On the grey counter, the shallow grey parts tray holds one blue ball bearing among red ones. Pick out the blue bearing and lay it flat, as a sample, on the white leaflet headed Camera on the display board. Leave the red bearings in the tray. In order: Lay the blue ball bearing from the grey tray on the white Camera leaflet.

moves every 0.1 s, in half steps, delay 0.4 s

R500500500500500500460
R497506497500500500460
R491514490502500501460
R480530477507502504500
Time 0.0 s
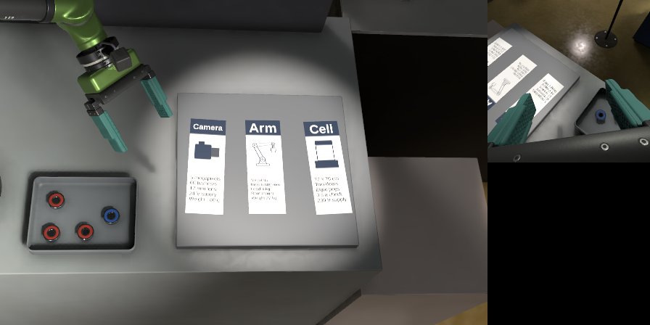C565 R482734368548567443434485427094e396660364

R469550466514506506500
R460568458522508510461
R455578455527510513500
R455584455529510514500
R458586458530510516500
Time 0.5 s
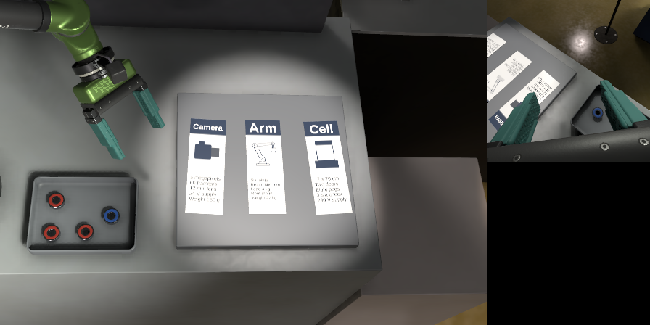C565 R479739364546570445433486427074e395660363

R466586464527510515500
R477582472522508512500
R486566481517504507500
R493544492509502503500
R497522497
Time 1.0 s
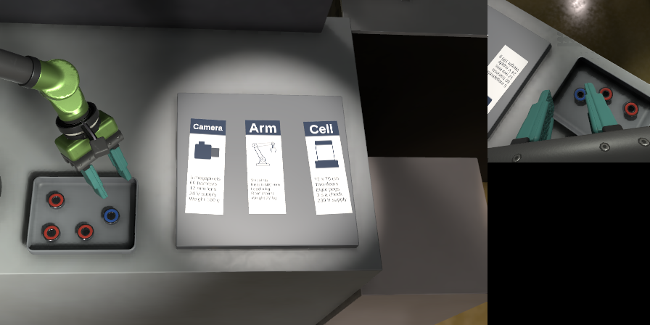C565 R468762352532587462428496431043e392660361

R499508498
hold
hold
hold
R501500502
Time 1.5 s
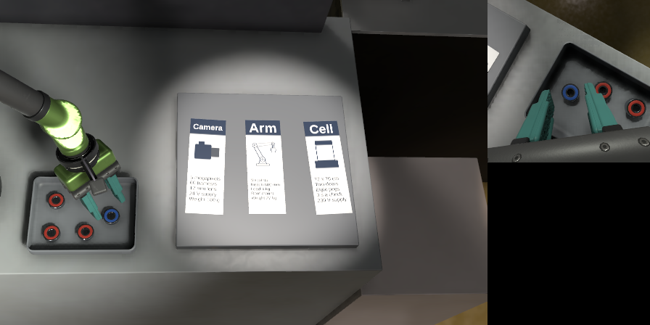C565 R465775349526592470426500433043e402661363

R501502502
R502508499
R503520497
R505536494
R505546494
R503544497
R501536498
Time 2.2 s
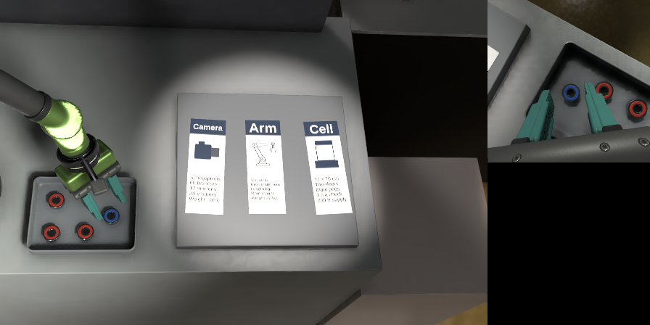C565 R465776349527592470426500433043e403661363

R501526498
R501518498
hold
hold
R501498502500500500460
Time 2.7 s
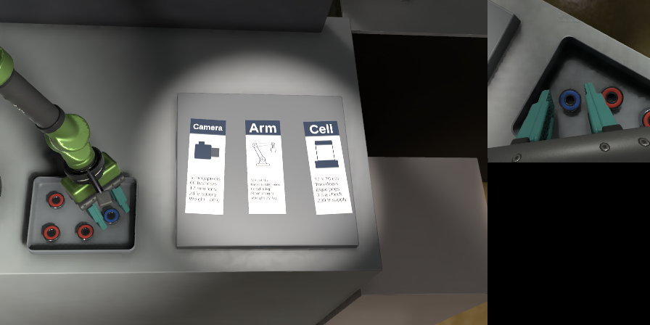C565 R466786348526592470426500433043e415665368

R500500500500500500460
R500500500500500500460
R500500500
R500500500500500500469
hold
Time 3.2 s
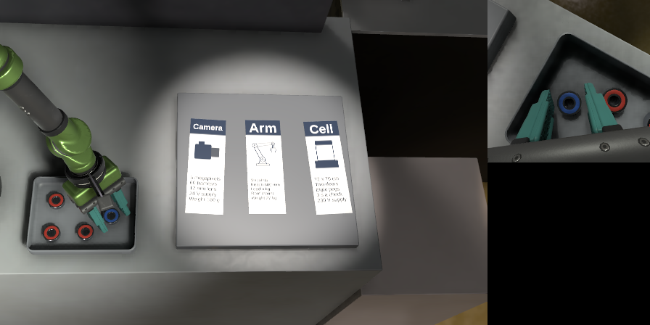C565 R466789348526592470426500433043e418666369

R500500500
R500494500
R502482499
R502466499
R500450500
R500450500
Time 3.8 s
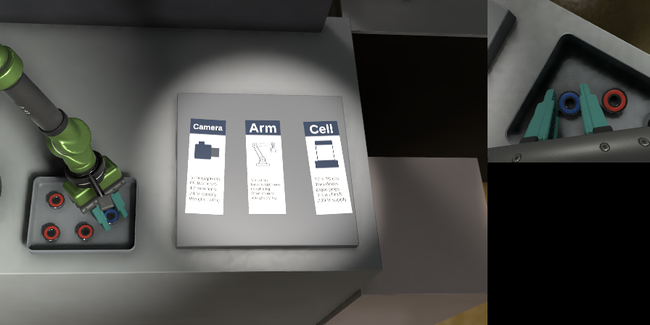C565 R466789347526592470426500433031e418666369

R500462500
R500478500
hold
hold
hold
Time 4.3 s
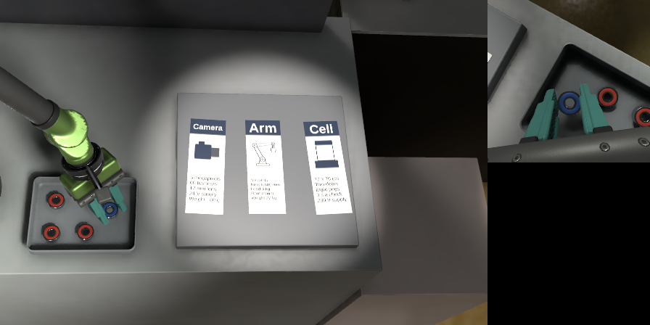C565 R467779347527592470426500433031e407662364

R508498506
R519492513
R539486526500496500500
R555484537500492500500
R568482546499490498500
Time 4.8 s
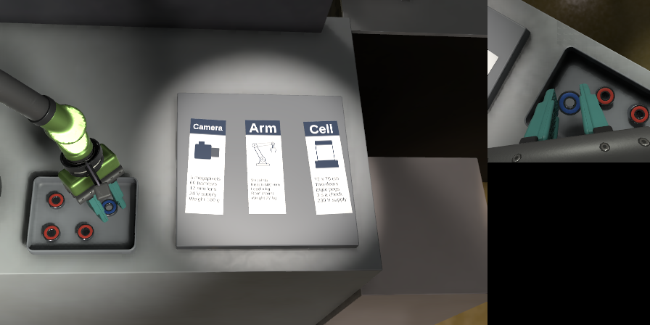C565 R467776348526592470426500433031e405661363

R579484553499490498500
R582486557499488498500
R582492557499486496500
R583498554499488496500
R581508555499488498500
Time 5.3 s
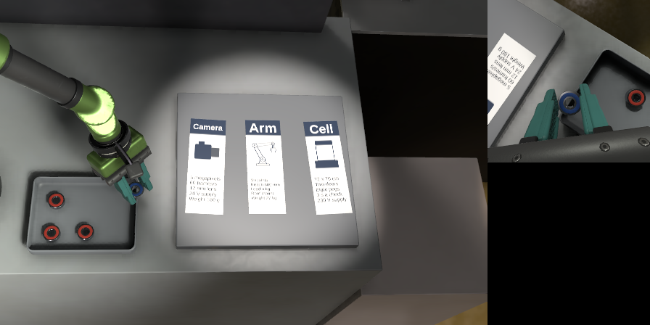C565 R481772357529592471430500429031e410663365

R575526548499490498500
R566542538499494498500
R542546523499496498500
R521544508
R510534499
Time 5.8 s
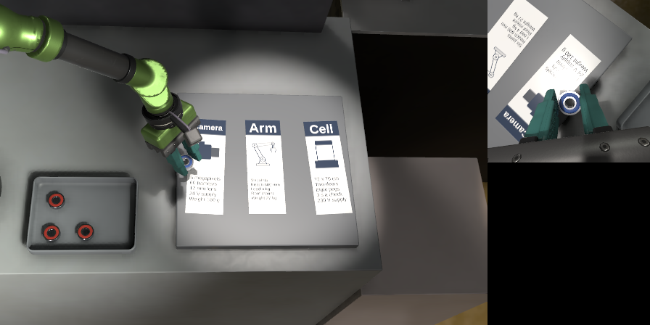C565 R503772372533591474438500421031e425669371

R503522497
R499510498
hold
hold
R500500500500500500518
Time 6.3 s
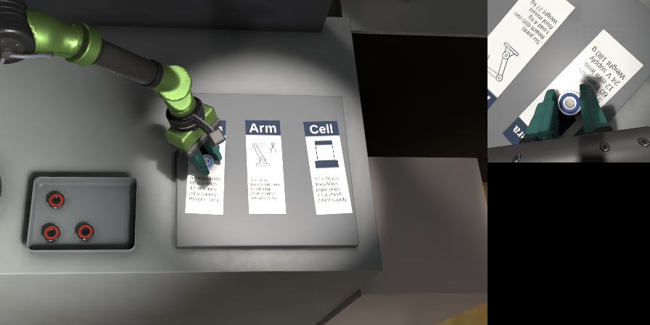C565 R512783376534590474440500420031e437678376

hold
hold
hold
hold
hold
R500496500500500500540
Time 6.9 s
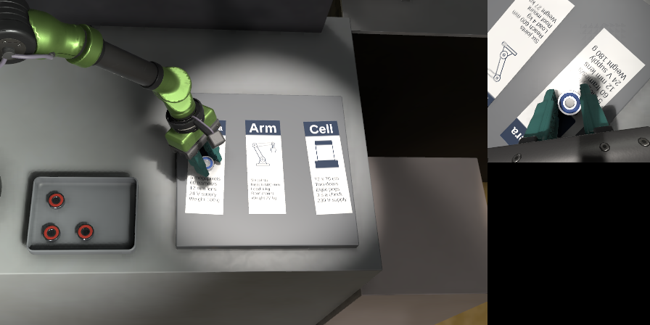C565 R512784376534590474440500420039e437678376

R498486501500500500540
R497466503500500500532
R493446504
R492426507501500502500
R488414508503500503500
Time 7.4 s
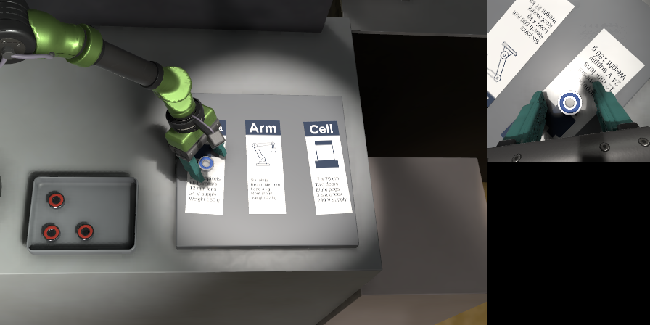C565 R512783376534590474440500420070e437678376

R488414510504500505500
R490422509504502505500
R492438507
R495460504501500504500
R497480503
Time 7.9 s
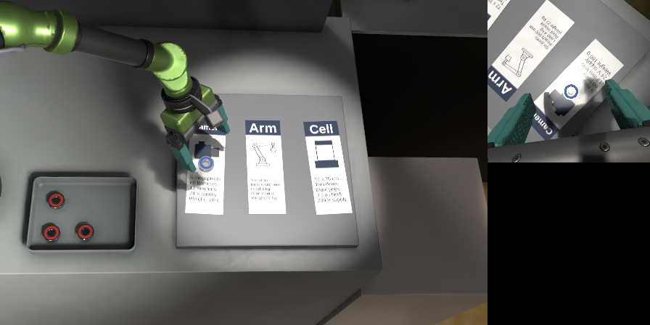C565 R509765377533591476440500420094e429672372

hold
R500498500
hold
hold
hold
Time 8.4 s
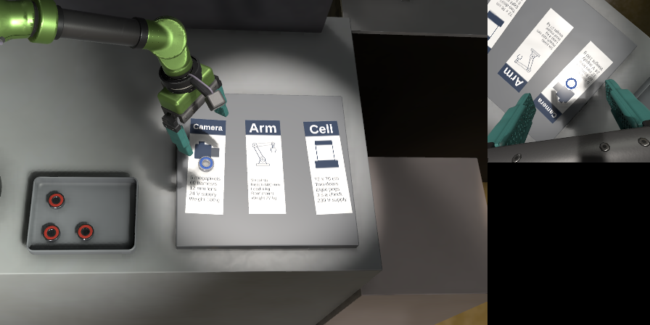C565 R508753379530593477440500420094e423668370

hold
hold
hold
hold
hold
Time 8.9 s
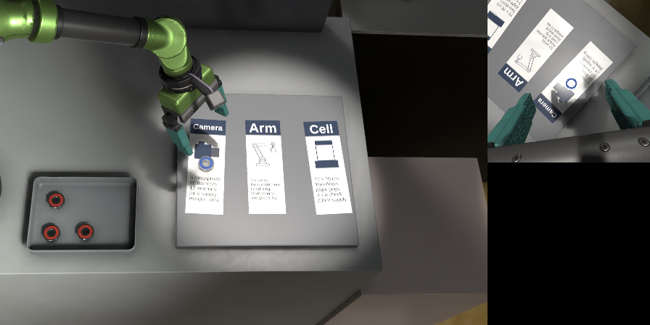C565 R508752379530593477440500420094e423668370

hold
hold
hold
hold
hold
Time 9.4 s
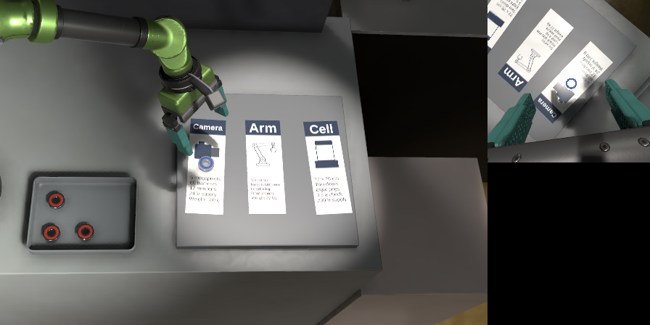C565 R508753379530593477440500420094e423668370

done
